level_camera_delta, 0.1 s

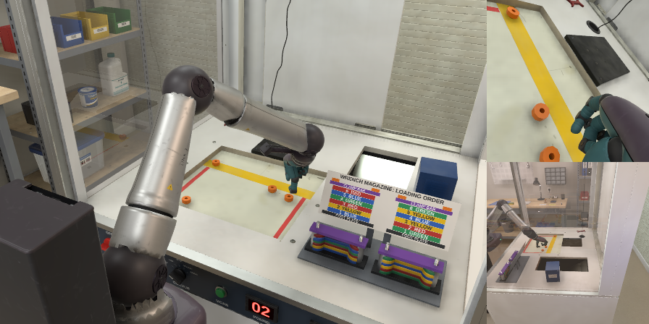R 141 663 1042, 0 100 0, -6 0 100, 24, tips 16 20 107, 16 74 107, 6 43 74, -10 40 66, -21 39 60. Base. Camera 693, 0 49 87, 100 -1 0

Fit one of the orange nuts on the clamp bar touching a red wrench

R500500500500500500502t501498504i500503506m500500504r500500500l500500499 B500500500
